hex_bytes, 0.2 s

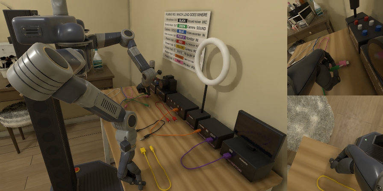R -3 542 423, 69 71 -16, -72 64 -25, 0, tips 30 55 118, 19 39 120, 6 45 63, -10 43 56, -22 42 51. L 24 532 1144, 21 97 15, 57 0 -82, 2, tips 18 -34 106, 19 -57 108, 6 -45 62, -10 -43 56, -22 -42 51. Base. Camera 567, 0 43 91, 100 0 0

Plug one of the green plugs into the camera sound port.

800800800800800800FFF80080080080080080080080080080080080080080080081A7E18287D37F28C6FFF800800800800800800800800800800800800800800800800800800
